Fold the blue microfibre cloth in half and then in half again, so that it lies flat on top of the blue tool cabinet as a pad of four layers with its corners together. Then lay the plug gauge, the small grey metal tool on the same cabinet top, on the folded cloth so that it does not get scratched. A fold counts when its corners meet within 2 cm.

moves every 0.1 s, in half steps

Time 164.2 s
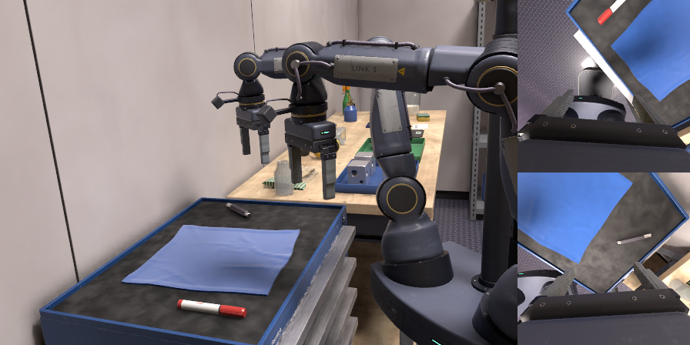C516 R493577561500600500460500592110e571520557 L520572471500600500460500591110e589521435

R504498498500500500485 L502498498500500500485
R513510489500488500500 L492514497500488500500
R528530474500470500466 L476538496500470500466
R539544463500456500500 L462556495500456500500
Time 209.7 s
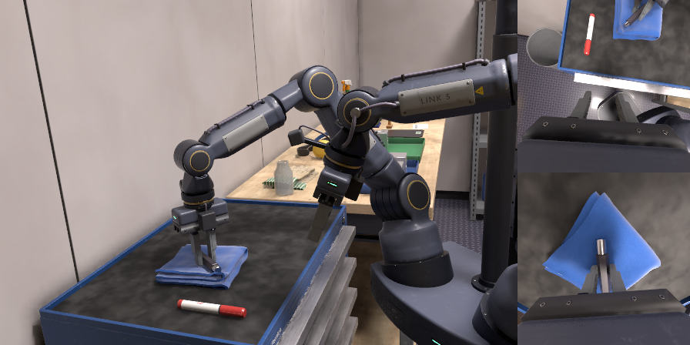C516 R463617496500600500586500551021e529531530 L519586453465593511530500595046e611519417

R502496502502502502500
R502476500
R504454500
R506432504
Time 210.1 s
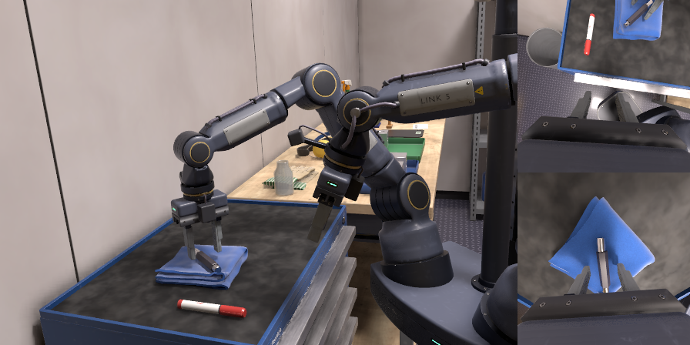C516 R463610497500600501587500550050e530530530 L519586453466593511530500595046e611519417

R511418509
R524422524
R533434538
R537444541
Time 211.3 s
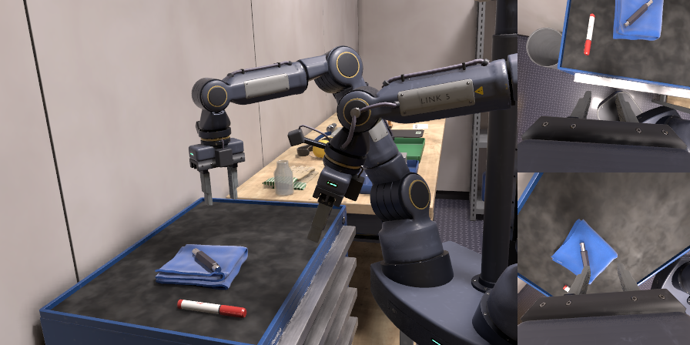C516 R473587509500600501587500550050e545523541 L519586453466593511530500595046e611519417

hold
hold
hold
hold
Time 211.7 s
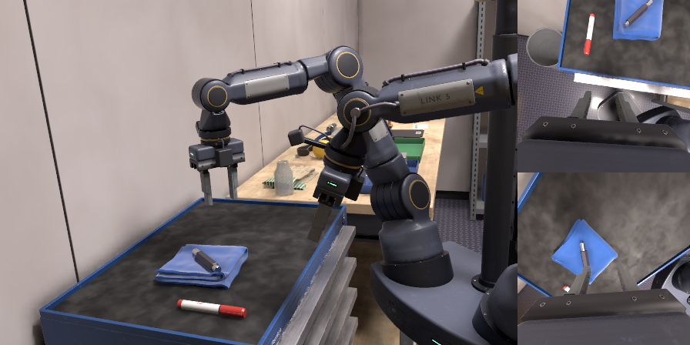C516 R473587509500600501587500550050e545523541 L519586453465593511530500595046e611519417

hold
hold
hold
hold
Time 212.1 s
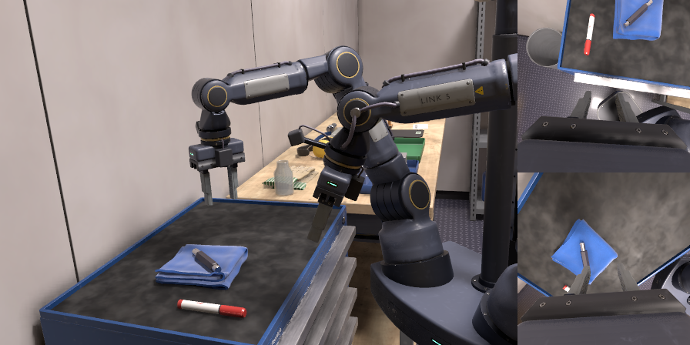C516 R473587509500600501587500550050e545523541 L519586453465593511530500595046e611519417

done
